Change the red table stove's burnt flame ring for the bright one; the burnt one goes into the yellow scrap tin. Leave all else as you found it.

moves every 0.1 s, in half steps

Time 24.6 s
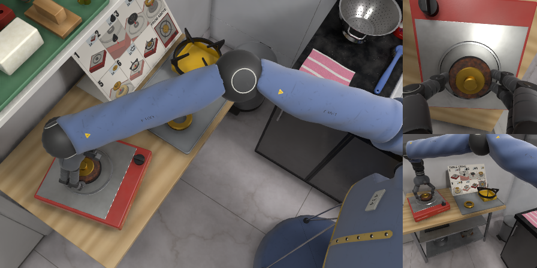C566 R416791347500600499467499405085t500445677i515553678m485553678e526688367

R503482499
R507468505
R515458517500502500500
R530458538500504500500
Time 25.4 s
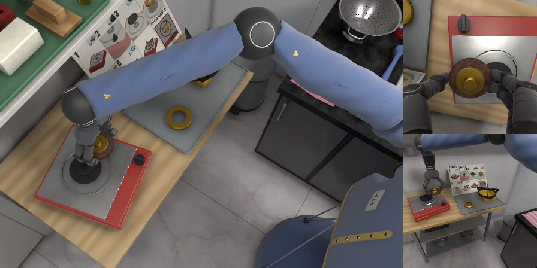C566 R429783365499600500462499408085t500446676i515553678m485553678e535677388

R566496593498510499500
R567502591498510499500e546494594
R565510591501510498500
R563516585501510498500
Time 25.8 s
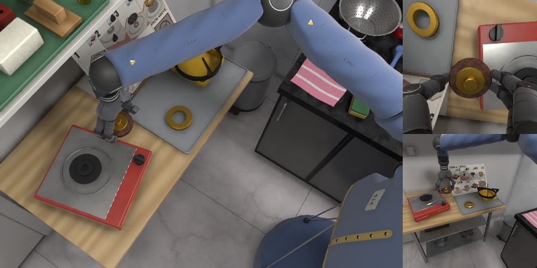C566 R442784385499600500455499411085t500446676i515553678m485553678e547674410

R562520583501510498500
R562526581500510500500e546514574
R561530580500510500500
R561534580500510500500
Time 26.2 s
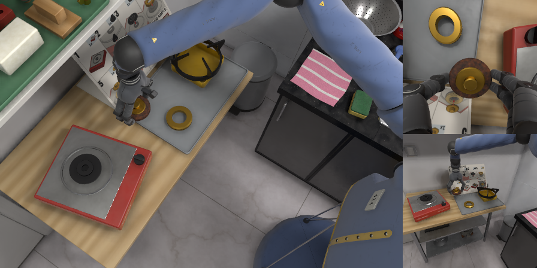C566 R455791403499600500449499414085t500446676i515553678m485553678e558676427

R558538577501508498500e542522562
R553544571
R545546559500502500500
R532548543500502500500
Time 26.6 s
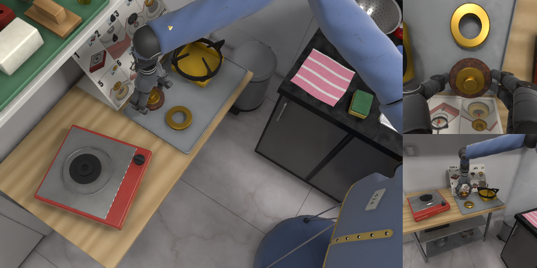C566 R465802417499600499446499416085t500446676i515553678m485553678e567681440

R519544529e506530517
R508538512
R505528504
R503514499
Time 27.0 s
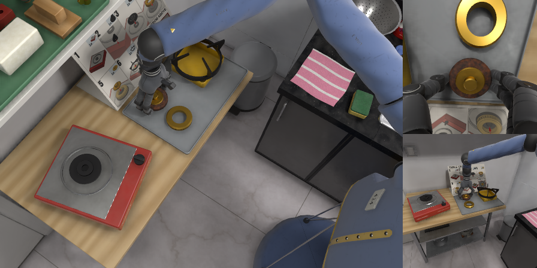C566 R466809420499600499446499416085t500446676i515553678m485553678e569685443

R503504499
R501498496
hold
Rt500516498i500488499m500488499
hold
R501500498t500512500i500491500m500491500
Rt500504500i500497500m500497500
R501498498t500499500i500501500m500501500
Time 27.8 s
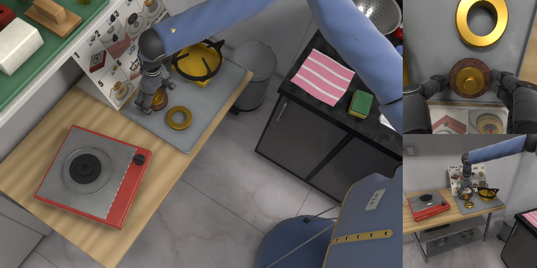C566 R467810420499600499446499416085t500445677i515553678m485553678e569686443

R501496496t500498500i500502500m500502500
R501490496t500498500i500504500m500504500
R501480496t500497500i500505500m500505500
R499470497t500496500
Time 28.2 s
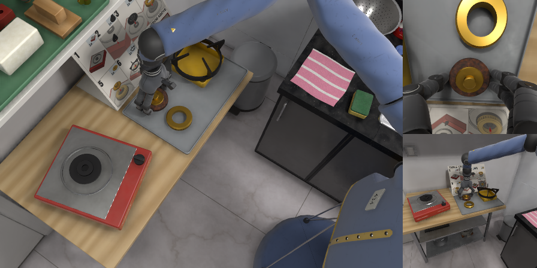C566 R467809420499600499446499416092t500442677i515556678m485557678e569685443

R501464498t500497500i500503500
R501464498t500499500m500501500
R503476499
Re494496493
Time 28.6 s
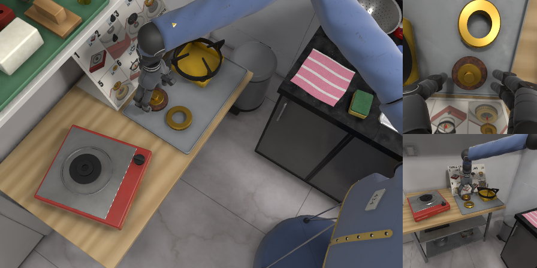C566 R467803420499600499446499416097t500439676i515559678m485559678e570682443

hold
R500496496
hold
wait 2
R501494496
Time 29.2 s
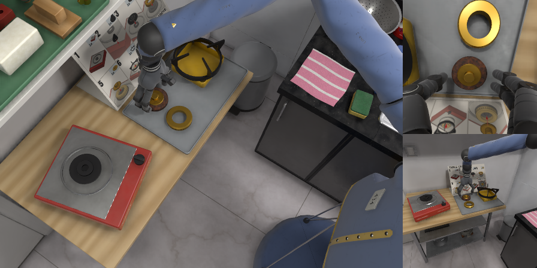C566 R467803420499600499446499416097t500440676i515559678m485559678e570681442

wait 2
R501498498
hold
Rt500509500i500491500m500492500
Rt500512500i500488500m500488500
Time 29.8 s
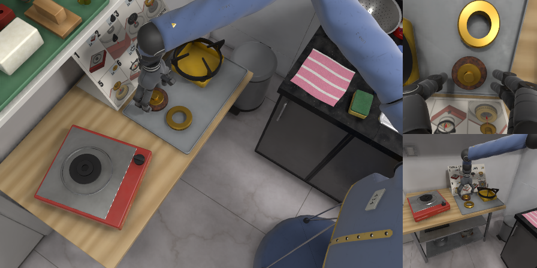C566 R466803420499600499446499416094t500441677i515557678m485558678e570681442

Rt500511500i500488498m500488499
Rt500510493i500488490m500488491
Rt500511487i500487484m500488485
Rt500512483i500488485m500488484
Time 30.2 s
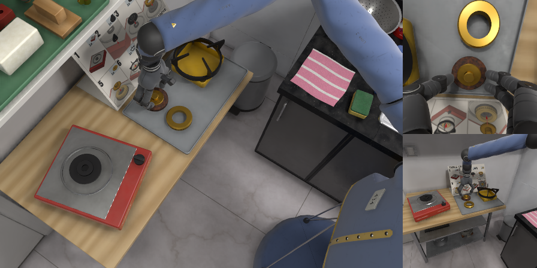C566 R467803420499600499446499416060t500457670i515539669m485540670e570681442

Rt500511488i500489491m500489490
Rt500507494i500490497m500489496
Ri500494499m500494499
Rt500503500i500495500m500495500
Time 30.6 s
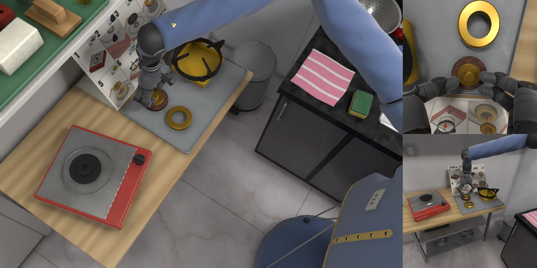C566 R467803420499600499446499416038t500468658i515528660m485528660e570681442

Rt500503500m500497500
Rt500506500
Rt500500499i500498499m500497499
Rt500502500i500499500m500499500
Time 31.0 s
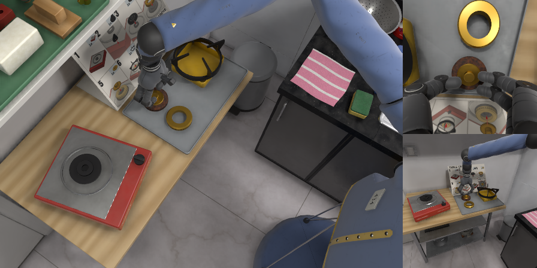C566 R467803420499600499446499416030t500472658i515524660m485524660e570681442

Rt500501500i500498500m500498500
Rt500504499i500497499m500497499
Rt500501500i500499500m500500499
Rt500501500i500501500m500502500
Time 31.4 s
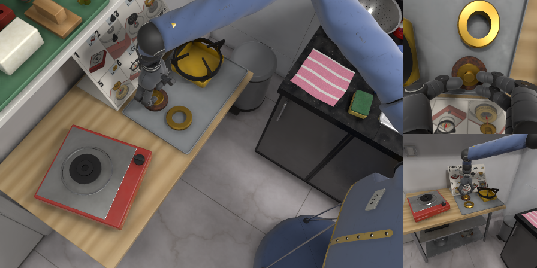C566 R467803420499600499446499416026t500474658i515522660m485522659e570681442

Rt500500501m500502501
hold
hold
R500508500
R497520501
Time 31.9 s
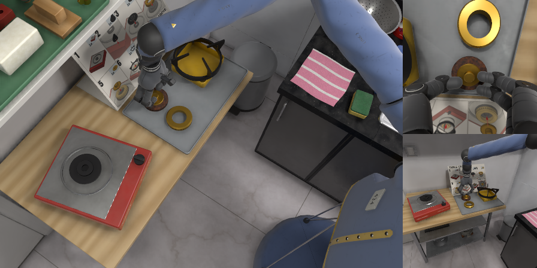C566 R466803420499600499446499416027t500474658i515523660m485524660e570682442

R497526501
R500524500
R501514498
hold
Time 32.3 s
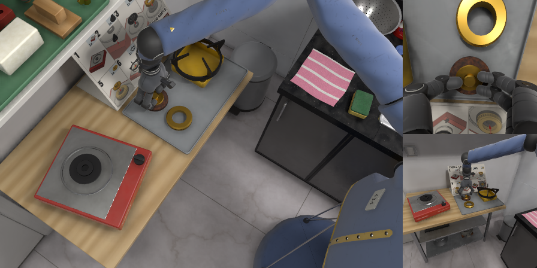C566 R466809421500600499446499416027t500474658i515523660m485524660e568685443

hold
hold
Rt500505500i500496500m500496500
Rt500506500i500495500m500495500
Rm500495500
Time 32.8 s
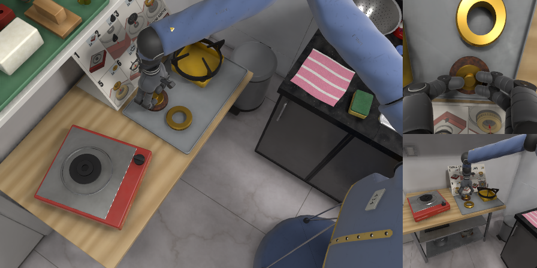C566 R466808421499600499446499416021t500478659i515521660m485521660e568685443

Rt500498500i500495500m500495500
Rt500497500i500495500m500495500
Ri500500501m500495500
Ri500502500m500495500
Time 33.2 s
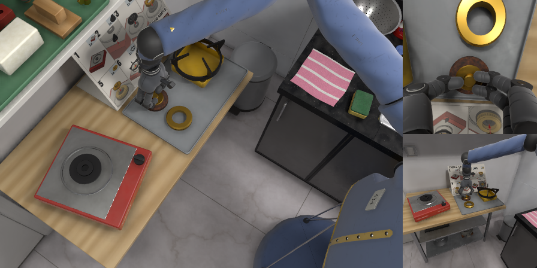C566 R466808420499600499446499416017t500476659i515517660m485515660e568685443

Rt500501500i500499500m500499500
Rt500505498i500496498m500498498
Rt500508497i500493497m500496497
Rt500505498i500496498m500497498
Rt500505498i500495498
Rt500506498m500496498
hold
Ri500494497
R501496496t500506497m500495497
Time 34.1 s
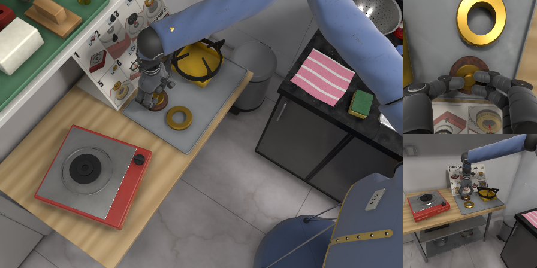C566 R466808421499600499446499416015t500478658i515516660m485514660e568685443

R501490496
R501482496
R507468492i500493497
R515458484t500507497
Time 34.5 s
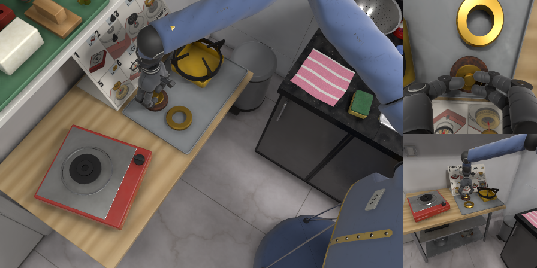C566 R466806420499600499446499416015t500478658i515516660m485514660e569683443

R528456473e516476504
R538462464t500508496i500492496m500494497
R551474454
R558488448
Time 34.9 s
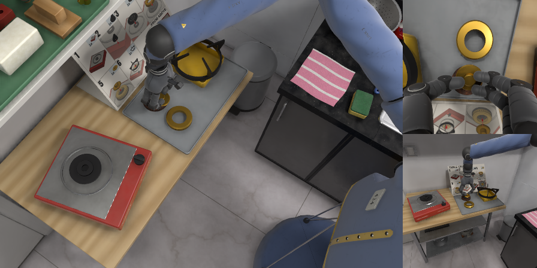C566 R474799413499600500446499416015t500478659i515516660m485514660e575678445

R559498448e522496515
R553504452
R543512461
R529516471
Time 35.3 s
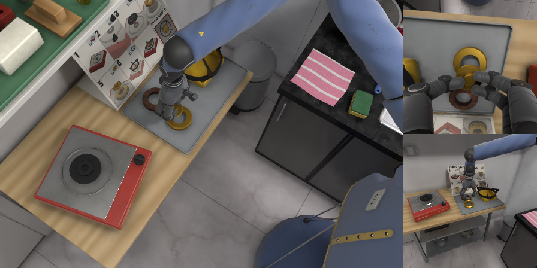C566 R485800404499600500446499416015t500478659i515516660m485514660e579678448

R517516483
R509510488
R504502495
R501498496
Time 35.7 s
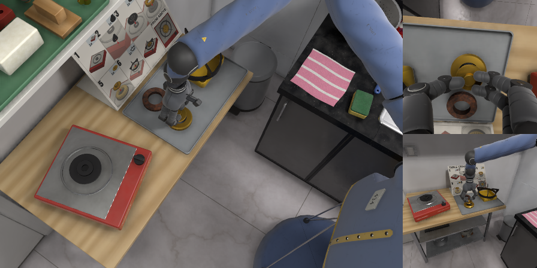C566 R487803402499600500446499416015t500478659i515516660m485514660e579679449

hold
hold
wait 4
R505502498
R510510497
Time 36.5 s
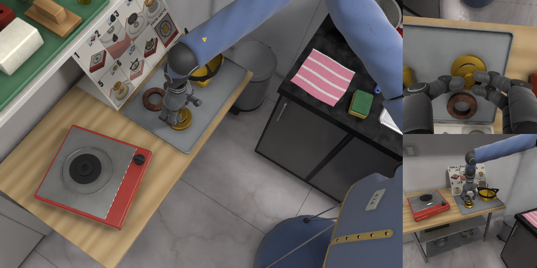C566 R488804402499600499446499416015t500478659i515516660m485514660e579680449

R510516497
R505516498
R503516499e494510500
R503512499
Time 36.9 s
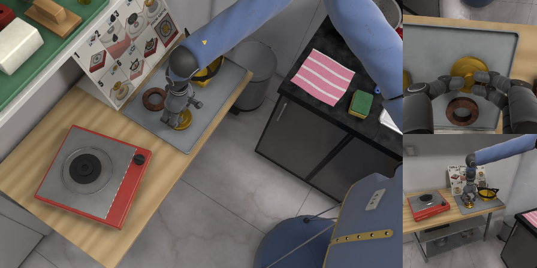C566 R488808402499600500446499416015t500478659i515516660m485514660e579682450

hold
R501500496
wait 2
Rt500506497i500493496m500496498
R501496496t500502499i500498499m500499499
R501492496t500499500i500501500m500501500
R501486496t500498500i500502500m500502500
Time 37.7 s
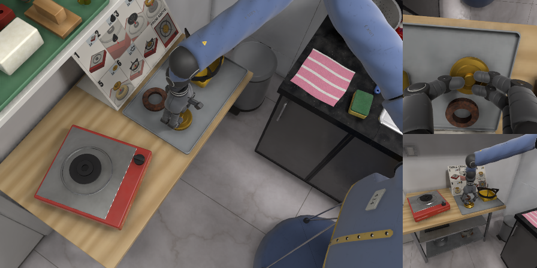C566 R489808402499600500446499416015t500478658i515516661m485515660e579682450

R501476496t500496500i500504500m500504500
R503470497t500493500i500509500m500510500
R503474499t500486502i500516500m500517500
R500480500t500485508i500522511m500523511
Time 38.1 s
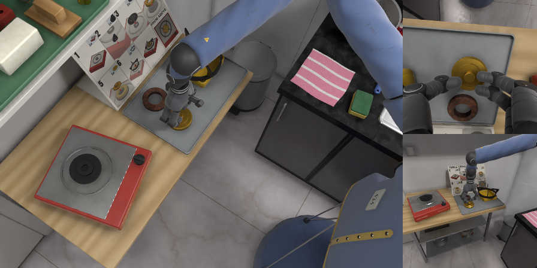C566 R489803402499600499446499416032t500470659i515525661m485524660e580679450

Rt500476517i500519515m500520515
R499494497t500477515i500522514m500523514
Rt500478509i500522508m500523508
R501496496t500489502m500516503
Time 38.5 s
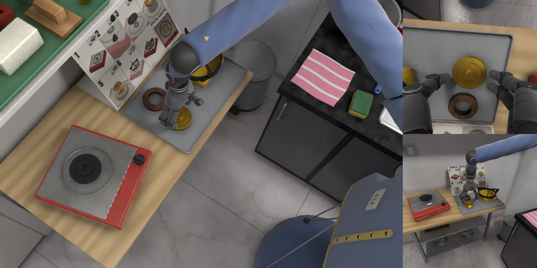C566 R489802402499600499446499416088t500442677i515553677m485553677e580679450

Rm500509501
Rt500498499
Rm500502500
hold
R501500498
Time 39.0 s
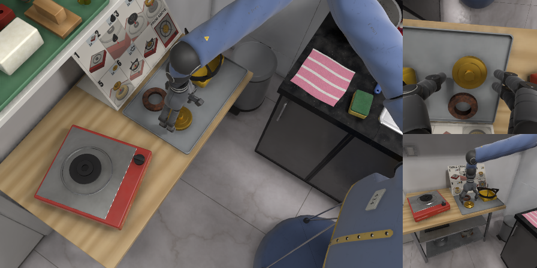C566 R489802402499600499446499416103t500436676i515562678m485562678e580679450

R501516498
R501532498
R501540498e487524501
R501534498
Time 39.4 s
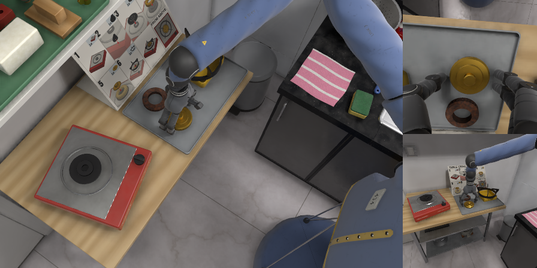C566 R489808402499600499446499416104t500436676i515562678m485562678e579682450

R501518498
hold
Ri500501500
hold
Rt500505500i500496500m500495500
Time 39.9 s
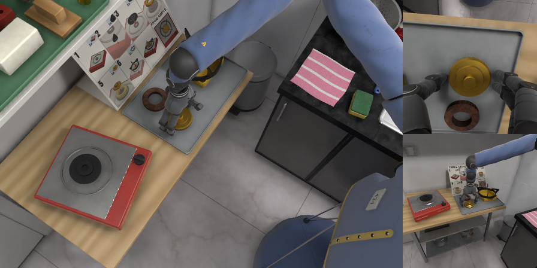C566 R488810402499600499446499416104t500436676i515562678m485562678e578683450

Rt500513500i500488500m500487500
hold
Ri500489500m500494500
Rt500495500i500495500m500500501
Ri500495500
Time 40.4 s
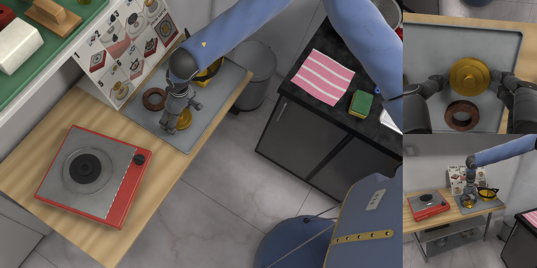C566 R488810402499600499446499416090t500441676i515554678m485553678e578683450

Rt500500501i500498500m500498500
Rt500509500i500494500m500493500
Rt500516499i500490499m500489499
Rt500517499i500488499m500487499
Rt500517499i500486499m500484499
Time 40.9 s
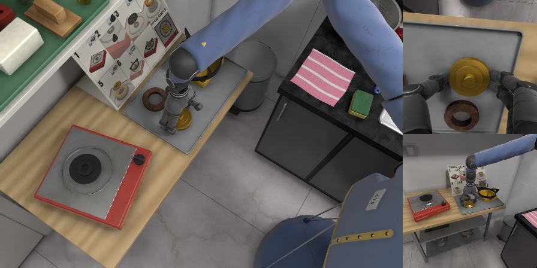C566 R488810402499600499446499416086t500443676i515552678m485551678e578683450

Rt500517499i500485499
Rm500484499
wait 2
R503492499
R503482499
R500462496
R496442490
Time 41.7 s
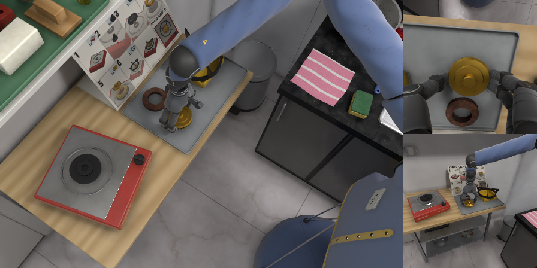C566 R488806402499600499446499416086t500443676i515551678m485551678e579682450

R483426483500496500500e494464478
R469424475501494498500
R448430462501494498500
R437442449500494500500
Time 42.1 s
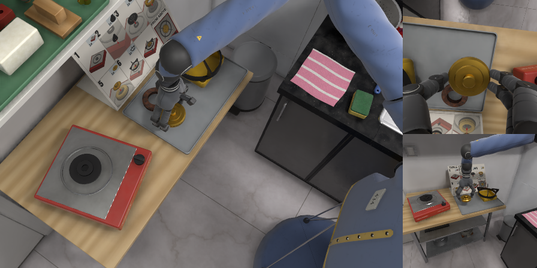C566 R480792396500600499449499414085t500443676i515551678m485551678e576674444

R427454441502492501500e438480434
R422460436502490501500
R418462435500490500500
R418466437500490500500i500488499m500487499e432494417
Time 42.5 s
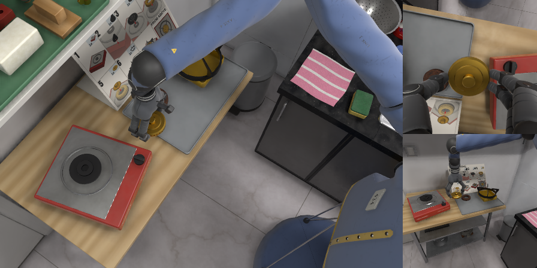C566 R464785383500600499455499411085t500443676i515551678m485550678e563671429

R416468436502490501500
R416470434502490501500
R416476434502492501500
R416482436501492503500e435512399
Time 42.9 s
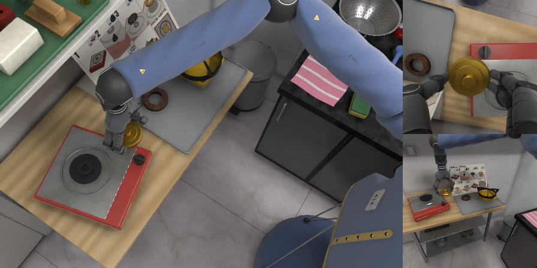C566 R446780370501600500461500408085t500443676i515551678m485550678e549670410

R416488434501492503500t500516499m500488499
R418490435501492503500
R418492435502494501500
R422494436502496501500
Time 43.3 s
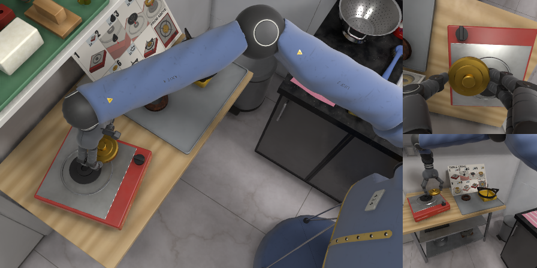C566 R428779357501600500466500406085t500443676i515551678m485550678e536674387

R431500442501496503500e449540385
R444508452
R460514467
R473520476
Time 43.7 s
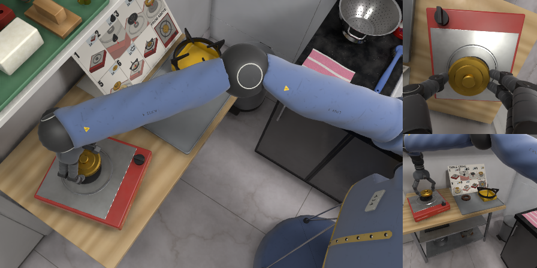C566 R417782348501600500467500406085t500443676i515551678m485550678e528681367

R487518488
R496512494
hold
hold
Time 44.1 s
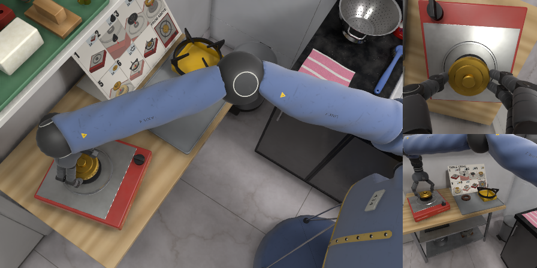C566 R416785347500600500467500406085t500443676i515551678m485550678e526685364

hold
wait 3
R504496500
R506498502
hold
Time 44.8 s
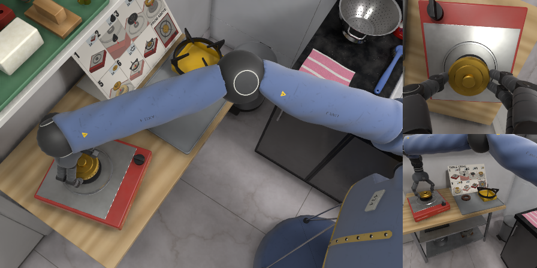C566 R416785347500600500467500406085t500443676i515551678m485550678e527685365

R503496499
hold
hold
hold
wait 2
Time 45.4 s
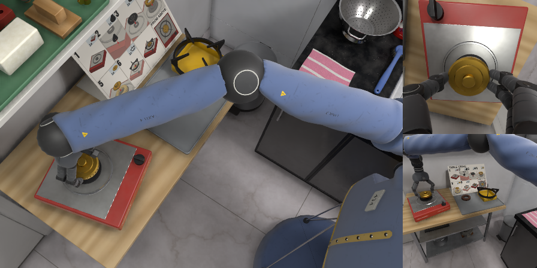C566 R416785347500600500467500406085t500443676i515551678m485550678e527685365

R501502496
R500510496
R500516496
R503518499
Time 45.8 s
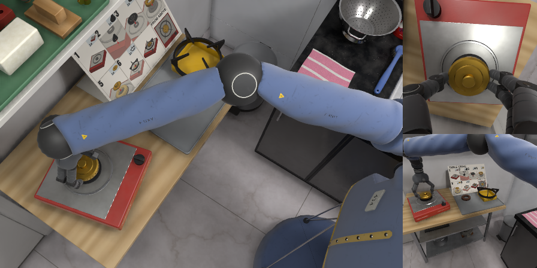C566 R415788347500600500467500406085t500443676i515551678m485550678e526687364

R504514500
R504510500
hold
hold
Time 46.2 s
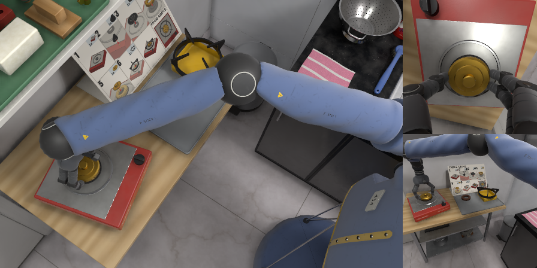C566 R415790347500600500467500406085t500443676i515551678m485550678e526688365

hold
R503500499
R503502499
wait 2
R503504499t500511500i500493500m500492499
Rt500493502i500513501m500512501
Rt500464496i500532498m500531498
